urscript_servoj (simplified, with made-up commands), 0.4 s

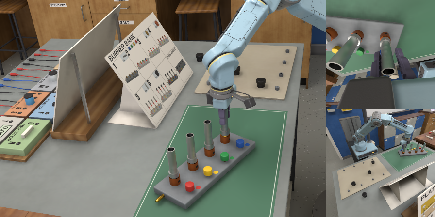R joints -21 50 41 78 -55 75 52, 503 410 111, 0 1 -100, -13 -99 -1, 31. Torso joints 516. Base. Camera 257 1522 860, 31 -80 -52, -95 -30 -11
servoj([-0.3587, 0.8704, 0.7104, 1.3698, -0.9523, 1.3094, 0.9121])
rq_move(147)
set_torso([0.516])
set_base([0.000, 0.000, 0.0000])

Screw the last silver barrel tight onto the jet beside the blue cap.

servoj([-0.3433, 0.8747, 0.7478, 1.3862, -0.9898, 1.3164, 0.6296])
set_base([0.000, 0.000, -0.0004])
